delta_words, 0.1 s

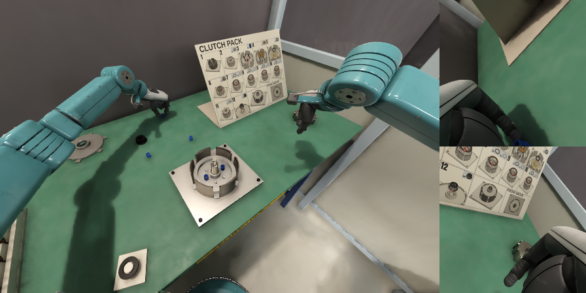R 233 295 353, 2 100 4, 27 -5 96, 9, tips 15 30 125, 15 63 126, 6 44 74. L -248 406 562, -13 98 12, -70 0 -72, 2, tips 15 -35 125, 16 -59 126, 6 -44 74. Base. Camera 424, 0 74 68, 100 0 0

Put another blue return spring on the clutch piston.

R right 0 close 1t500500500i500500500m500500500 L right 0 close 1t500496498i500504498m500500497 B500500500
